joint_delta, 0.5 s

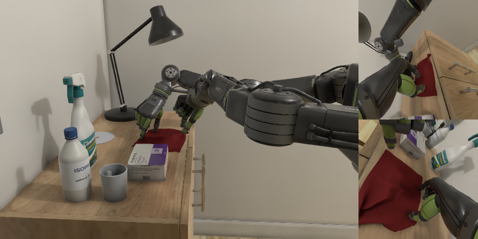R joints 72 34 -40 46 80 -78 -71, 662 -326 17, 22 -10 -97, 41 91 0, 44, tips 15 6 124, 15 87 125, 6 44 74, -10 40 66, -22 39 59. L joints 94 -6 -92 70 70 -42 1, 531 -237 76, 43 -9 -90, -17 97 -17, 12, tips 15 -28 124, 15 -66 125, 6 -43 74, -10 -41 66, -21 -39 60. Torso joints 212. Camera 484 678 405, 6 -95 -32, -100 -7 0

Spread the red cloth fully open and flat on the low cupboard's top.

R494499501498500506495500t500500500i500500500m500500499r500500500l500500500 L500500500499500501499501t500500500i500500500m500500500r500500499l501500500
